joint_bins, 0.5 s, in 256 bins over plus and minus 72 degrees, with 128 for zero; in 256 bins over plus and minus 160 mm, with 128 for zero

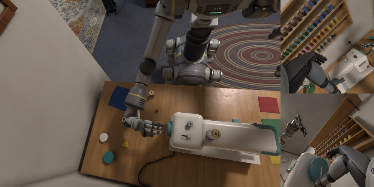R joints 69 18 -6 31 141 -93 -73, 727 -197 215, 1 100 0, 39 -1 92, 73, tips 13 -3 105, 20 82 106, 4 81 105, -8 36 47, -18 35 42. L joints 134 23 -59 93 77 -115 64, 586 48 547, 0 0 -100, -100 0 0, 81, tips 13 10 103, 18 -89 104, 3 -89 105, -11 -90 102, -24 -88 86. Torso joints 183. Camera 812 -173 828, -35 -21 -91, -15 98 -16

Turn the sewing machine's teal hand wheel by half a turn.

119 137 130 143 128 140 152 255 128 125 127 128 131 127 129 131 128 128 127 133 128 126 132 128 128 128 128 128 128 128 255 128 128 128 128 128 128 128 128 128 128 128 128 128 128 128 128
